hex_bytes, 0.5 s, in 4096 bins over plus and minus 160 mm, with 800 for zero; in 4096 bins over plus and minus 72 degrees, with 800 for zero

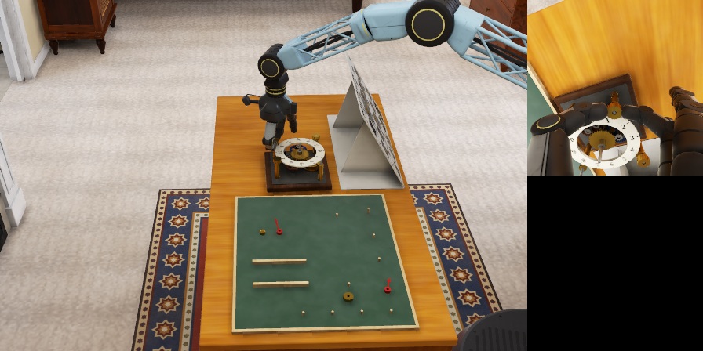R 26 1120 1630, 0 100 0, 32 0 95, 18, tips 0 -23 157, 30 98 175, 0 19 159, -30 98 175. Camera 1205, -1 61 79, 100 1 0

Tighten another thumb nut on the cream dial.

7FB7F57FC8007FC875F9E800800800800800800800800800800800800
